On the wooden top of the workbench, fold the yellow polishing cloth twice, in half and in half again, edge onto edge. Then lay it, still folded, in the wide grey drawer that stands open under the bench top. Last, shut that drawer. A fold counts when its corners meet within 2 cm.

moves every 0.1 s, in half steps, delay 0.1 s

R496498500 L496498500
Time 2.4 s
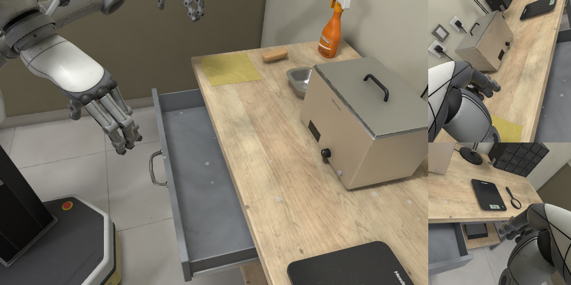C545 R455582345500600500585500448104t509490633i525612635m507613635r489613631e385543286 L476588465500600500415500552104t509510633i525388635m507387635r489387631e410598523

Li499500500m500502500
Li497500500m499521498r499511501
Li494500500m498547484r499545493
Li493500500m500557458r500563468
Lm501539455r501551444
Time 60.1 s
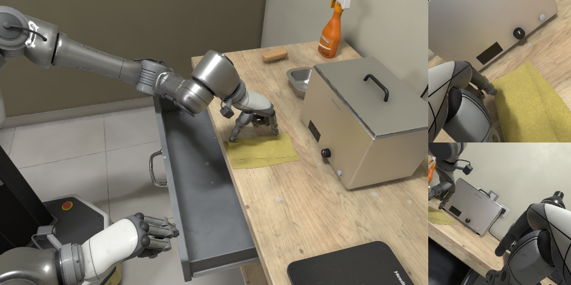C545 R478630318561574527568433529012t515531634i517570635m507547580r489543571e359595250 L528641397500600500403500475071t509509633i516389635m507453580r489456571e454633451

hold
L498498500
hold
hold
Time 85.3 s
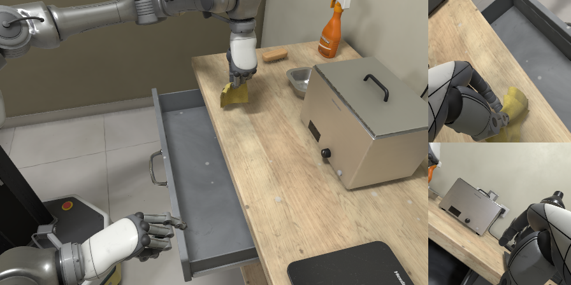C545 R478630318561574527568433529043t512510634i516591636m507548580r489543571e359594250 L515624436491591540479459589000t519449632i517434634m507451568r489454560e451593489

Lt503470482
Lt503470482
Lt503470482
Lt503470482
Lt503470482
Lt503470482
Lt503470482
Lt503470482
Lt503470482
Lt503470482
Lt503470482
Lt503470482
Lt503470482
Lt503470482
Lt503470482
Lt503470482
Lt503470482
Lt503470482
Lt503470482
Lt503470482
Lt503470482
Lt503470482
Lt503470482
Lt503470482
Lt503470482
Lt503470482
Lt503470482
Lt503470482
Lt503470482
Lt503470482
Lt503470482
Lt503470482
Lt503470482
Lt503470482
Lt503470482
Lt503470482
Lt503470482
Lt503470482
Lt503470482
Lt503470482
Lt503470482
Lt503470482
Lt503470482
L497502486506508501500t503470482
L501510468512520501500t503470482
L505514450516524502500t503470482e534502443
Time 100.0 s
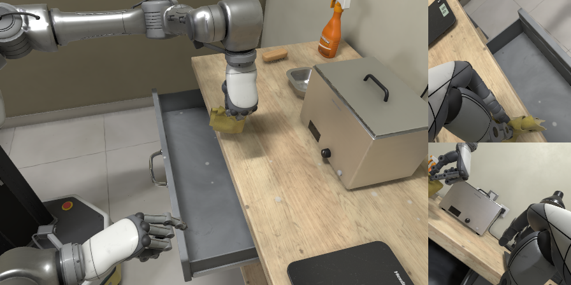C545 R478630318561574527568433529043t512510634i516591636m507548580r489543571e359594250 L509621396491590543477456587000t516467634i519452633m507451567r489453560e463592465

L410526499503494494500t506457480
L418542498503494494500t506457480
L440564498t506457480
L462582500500498500500t506457480
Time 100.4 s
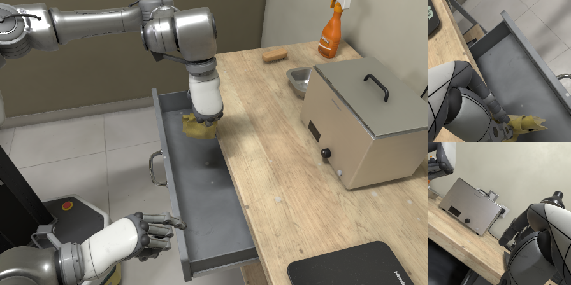C545 R478630318561574527568433529043t512510634i516591636m507548580r489543571e359594250 L491627396494589545471456585000t516467634i519452633m507451567r489453560e459595474

L480592500t506457480
L492594499t506457480
L496588496t506457480
L499578490502500500500t506457480
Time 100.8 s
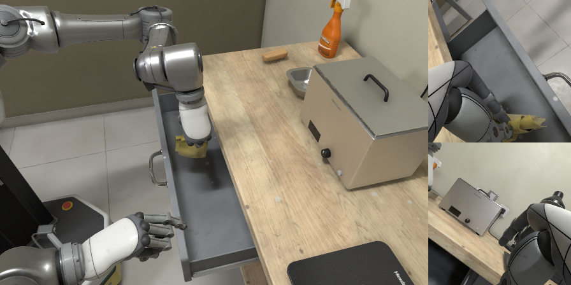C545 R478630318561574527568433529043t512510634i516591636m507548580r489543571e359594250 L486647396493589545470455584000t516467634i519452633m507451567r489453560e456605477

L502566480504500500500t506457480
L503558466506500501500t506457480
L507546452508500503500t506457480
L510534443508500503500t506457480
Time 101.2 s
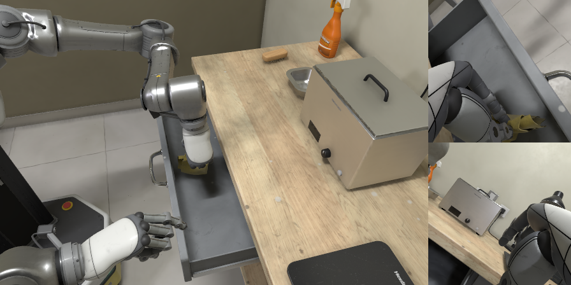C545 R478630318561574527568433529043t512510634i516591636m507548580r489543571e359594250 L487663392492588548471452583000t516467634i519452633m507451567r489453560e456614471

L510528439508500501500t506457480
L512526441508502499500t506457480
L510528445506502501500t506457480
L510532447504500500500t506457480
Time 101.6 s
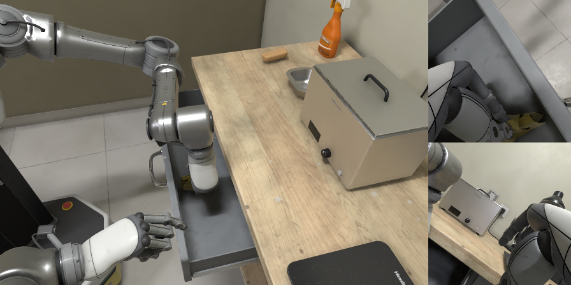C545 R478630318561574527568433529043t512510634i516591636m507548580r489543571e359594250 L490670379490584553472446580000t516467634i519452633m507451567r489453560e460619455

L509532451t506457480
L509532455500500498500t506457480
L506530460t506457480
L505524466t506457480
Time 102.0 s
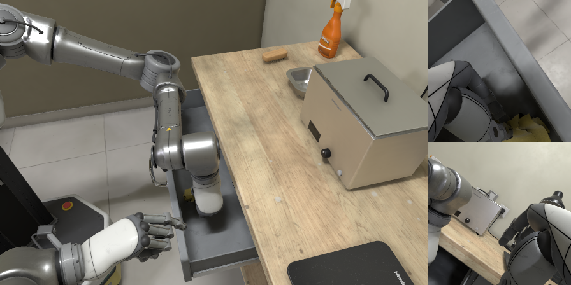C545 R478630318561574527568433529043t512510634i516591636m507548580r489543571e359594250 L492678368489582555472444578000t516467634i519452633m507451567r489453560e461623442

L502514480t506457480
Lt506457480
L498498500t506457480
Lt506457480
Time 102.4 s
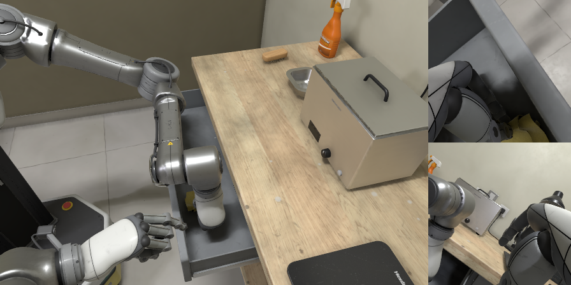C545 R478630318561574527568433529043t512510634i516591636m507548580r489543571e359594250 L493682364489583555472444578000t516467634i519452633m507451567r489453560e460624437

Lt506457480
Lt506457480
L498498502t506457480
L500498502t506457480
L500498502t506457480
Lt506457480
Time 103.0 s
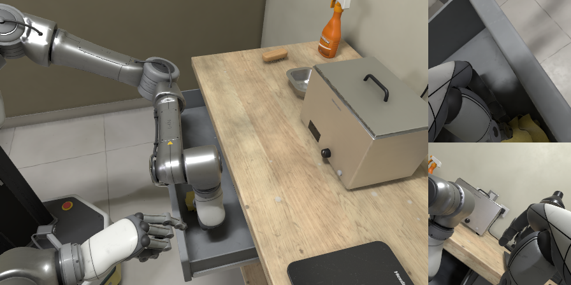C545 R478630318561574527568433529043t512510634i516591636m507548580r489543571e359594250 L494682364490583555472444578000t516467634i519452633m507451567r489453560e460624437

Lt506457480
Lt506457480
Lt505460482i507531479m500500501
Lt503474491i503513492m500501505r500502504
Lt500494498i498486502m500501509r500503508
Lt499503500i497478502m500499508r500503510
Lt499506501i498480501m500500507
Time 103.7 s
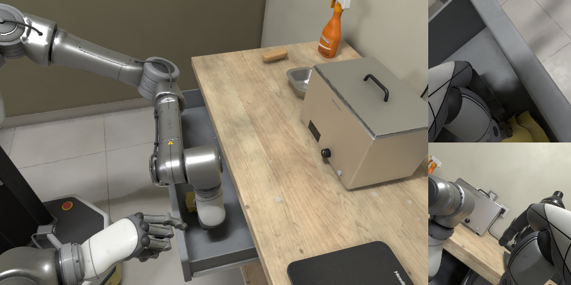C545 R478630318561574527568433529043t512510634i516591636m507548580r489543571e359594250 L494682364490583555472444578000t516464634i518447634m507453573r489455564e460624437

Lm500500502
Li500497500m499500502
Li499498501m499501501
hold
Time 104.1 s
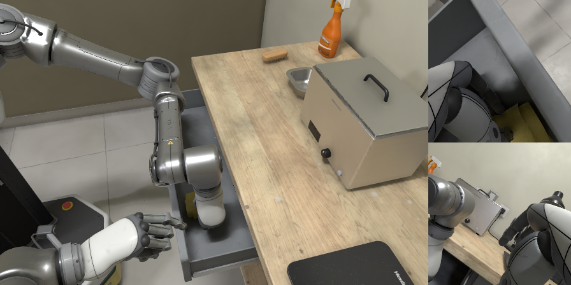C545 R478630318561574527568433529043t512510634i516591636m507548580r489543571e359594250 L494681364490583555472444578012t515470635i517430635m506452579r489457571e460624437

Lm500501501
L499492494
L502478480502502500500
L505454472498502500500
L502426476488502499500i500501500
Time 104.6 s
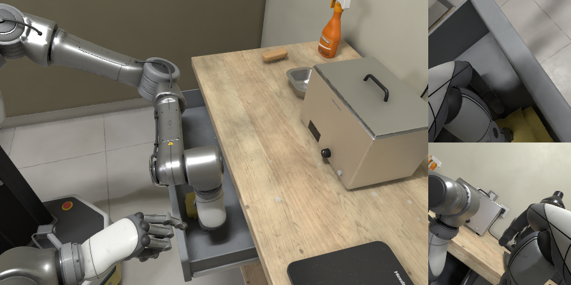C545 R478630318561574527568433529043t512510634i516591636m507548580r489543571e359594250 L494678361490583556473444578013t515470635i516428636m507453580r489457571e461623435

L499404490480504498500
L497394506476504498500
L492392521474504499500e508464557
L484398539474504499500e502466575
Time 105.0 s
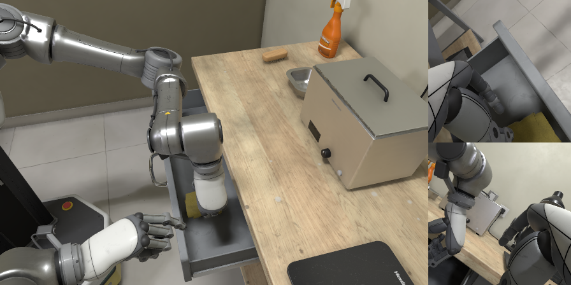C545 R478630318561574527568433529043t512510634i516591636m507548580r489543571e359594250 L494658359493590542474457587012t515470635i516429636m507453580r489457571e463617439

L479404552474504499500
L476412558474504499500
L476422554478504500500
L482440542484502500500
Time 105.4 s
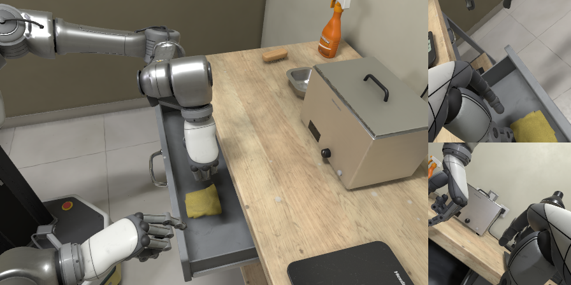C545 R478630318561574527568433529043t512510634i516591636m507548580r489543571e359594250 L491640368496597526476474594012t515470635i516429636m507453580r489457571e462610458

L487460527490500503500
L493482511496500504500
L498494504
L498498500500500500500
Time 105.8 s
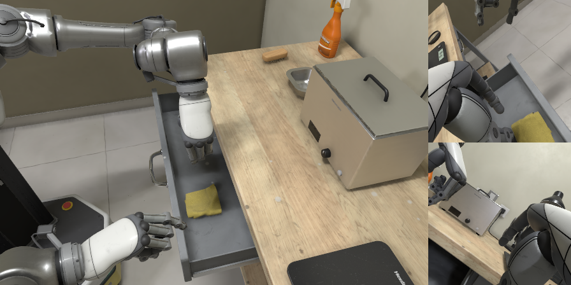C545 R478630318561574527568433529043t512510634i516591636m507548580r489543571e359594250 L488631374496598517478482596012t515470635i516429636m507453580r489457571e460607467

hold
hold
L501522494498500500500t500502500i500498500
L507550487494500499500
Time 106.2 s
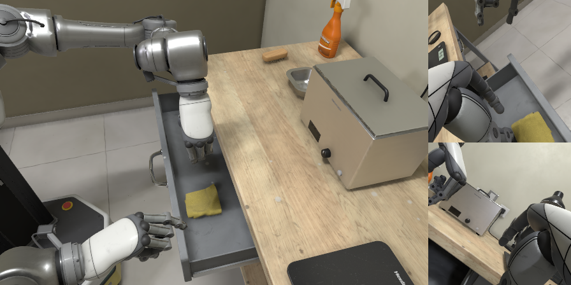C545 R478630318561574527568433529043t512510634i516591636m507548580r489543571e359594250 L488632373496599517478483596012t515470635i516429636m507453580r489457571e460607468

L510572481492500497500
L510582479490500497500
L510586479490500497500
L510586477490500497500
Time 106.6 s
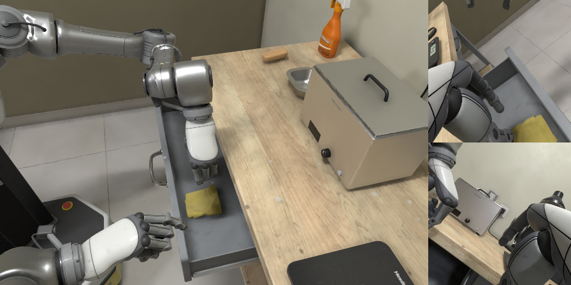C545 R478630318561574527568433529043t512510634i516591636m507548580r489543571e359594250 L491648369497599511477488597015t515472635i517427636m507453580r489457571e457616467

L510586477488500497500
L510582479488500497500
L508568483492500495500
L505550486494500495500
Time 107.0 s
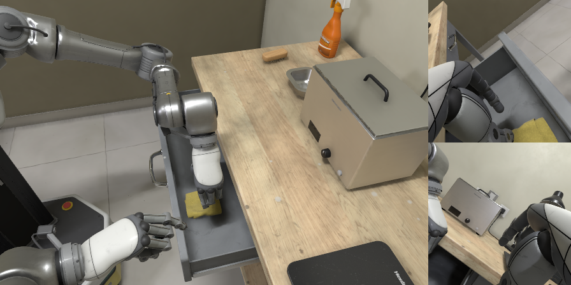C545 R478630318561574527568433529043t512510634i516591636m507548580r489543571e359594250 L494667364498600504477496597015t515472635i517427636m507453580r489457571e453628465

L503526494
L498508498
hold
hold
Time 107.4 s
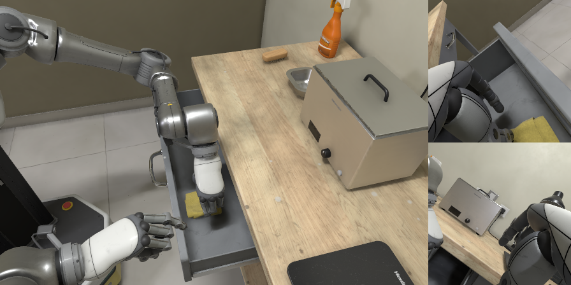C545 R478630318561574527568433529043t512510634i516591636m507548580r489543571e359594250 L495672363500600502477498597015t515472635i517427636m507453580r489457571e451632464

L498496500
hold
hold
L498496500
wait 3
L498522500498498500500t500502500i500498500
L498548500i500497500
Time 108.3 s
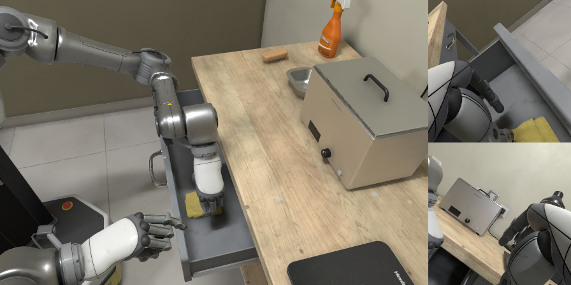C545 R478630318561574527568433529043t512510634i516591636m507548580r489543571e359594250 L495672363500600502477498597015t515472635i517427636m507453580r489457571e451632464

L498550500
L498538500500500500500
L498526500
L498518500
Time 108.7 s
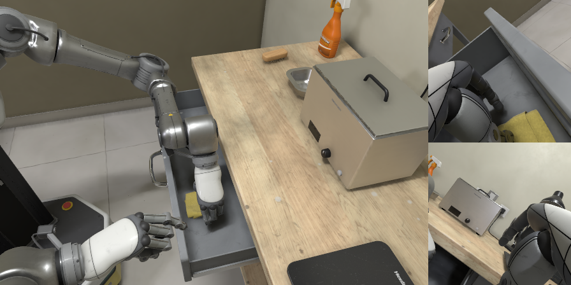C545 R478630318561574527568433529043t512510634i516591636m507548580r489543571e359594250 L495682362499600501477499597018t515473635i517425636m507453580r489457571e449637463

L498510500
L498508502
Lt500501500
hold
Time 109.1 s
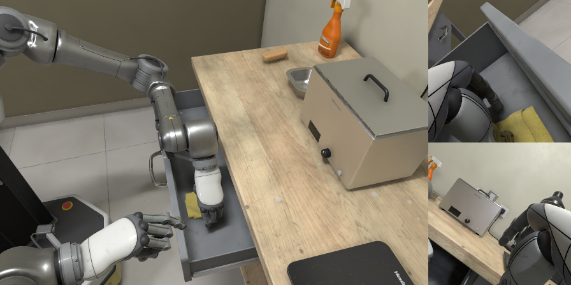C545 R478630318561574527568433529043t512510634i516591636m507548580r489543571e359594250 L495683362500600501477499597018t515474634i517425636m507453580r489457571e448637463

Lt500497500i499503500
Lt501495500i500506500
Li500506500
Lt501494500i500507500
Li500507500
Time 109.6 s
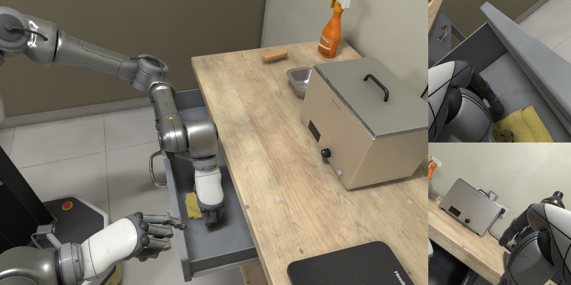C545 R478630318561574527568433529043t512510634i516591636m507548580r489543571e359594250 L495683362500600502477498597015t515472634i517429636m507453580r489457571e449637463

Lt501495500i501507500
Lt501494500i501508500
Lt500498499i501508499
Li501508499
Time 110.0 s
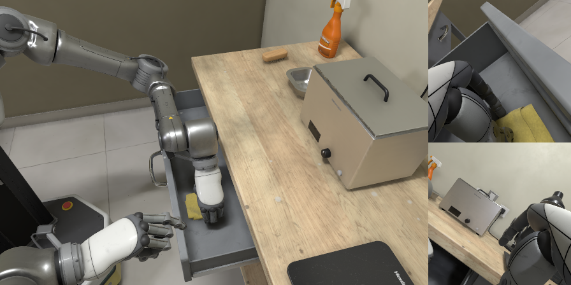C545 R478630318561574527568433529043t512510634i516591636m507548580r489543571e359594250 L495683362500600502477498597008t515469635i517437636m507453580r489457571e449637463

Li501507499
hold
L496510502t500500501i501505499
Lt501486497i502514495m500500499r500500499
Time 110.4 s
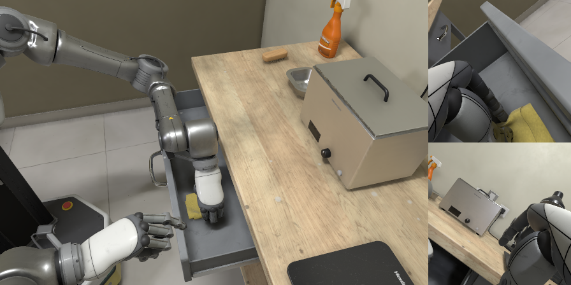C545 R478630318561574527568433529043t512510634i516591636m507548580r489543571e359594250 L495683362500600502477498597004t515469634i518445636m506453580r489457571e449637463

Lt503470490i505527486m500500497r500500497
Lt505458481i508536476m500500496
L498510500t505459481r500500497
Lt505459481m500500497r500500497
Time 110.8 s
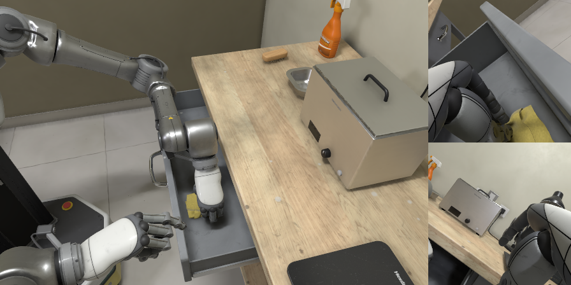C545 R478630318561574527568433529043t512510634i516591636m507548580r489543571e359594250 L495683363500600502477498597000t516466634i519451634m507453577r489457569e448637463

Lt505459481i508535476m500500497r500500497
Lt505459481m500500497r500500497
Lt505459481m500500497r500499497
L498506502t505459481m500500497r500499497
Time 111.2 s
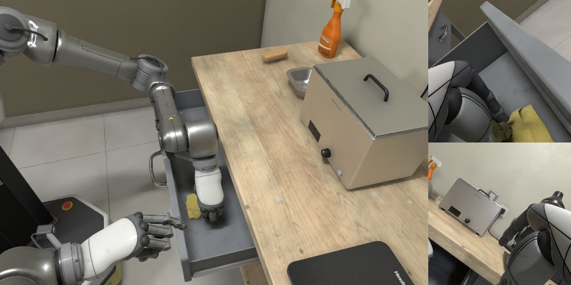C545 R478630318561574527568433529043t512510634i516591636m507548580r489543571e359594250 L495684362500600502477498597000t516465634i519451634m507453573r489457565e449637463

L496490504504500502500t505459481m500500497r500499497
L495470506508500503500t505459481m500500497r500499498
L497444508512500503500t505459480m500499498r500499499
L495428510514500503500t505459480r500498499
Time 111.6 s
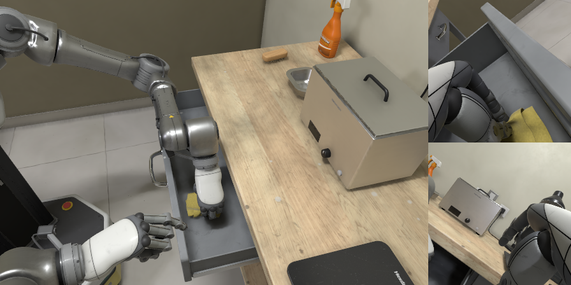C545 R478630318561574527568433529043t512510634i516591636m507548580r489543571e359594250 L495681363498600505477495597000t516464634i519450634m507453570r489455561e450635463

L493426513504500500500t505459480m500498499
L494428517492500497500t505459480
L494436519486502497500t505459480
L494448517484502498500t505459480
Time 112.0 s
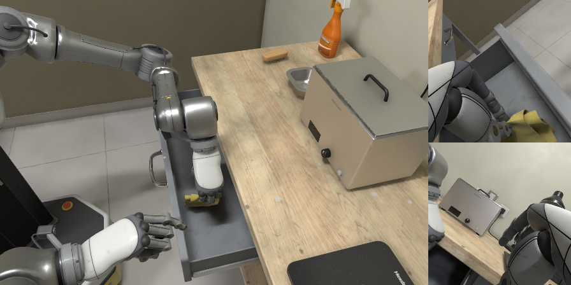C545 R478630318561574527568433529043t512510634i516591636m507548580r489543571e359594250 L494666366498600507477493597000t516464634i519450634m507451568r489453560e453628466

L495472510490500499500t505459480
L498490502t505459480
Lt505459480
Lt505459480
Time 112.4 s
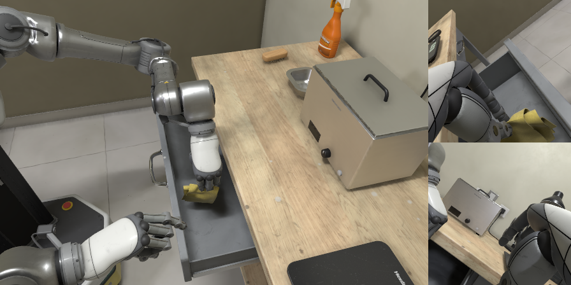C545 R478630318561574527568433529043t512510634i516591636m507548580r489543571e359594250 L494659368500600500477500597000t516464634i519450634m507451568r489453560e452626470

Lt505459480
Lt505459480
Lt505459480
L496500502t505459480
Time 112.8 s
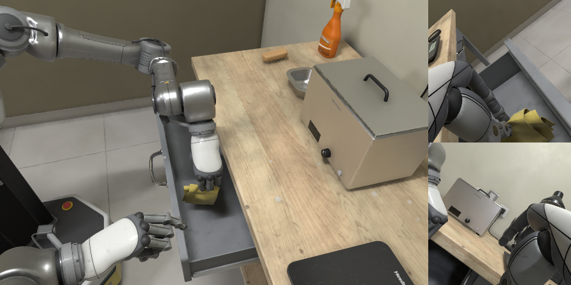C545 R478630318561574527568433529043t512510634i516591636m507548580r489543571e359594250 L494659368500600500477500597000t516464634i519450634m507451568r489453560e452626470

Lt505459480
L498498500t505459480
Lt505459480
Lt505459480
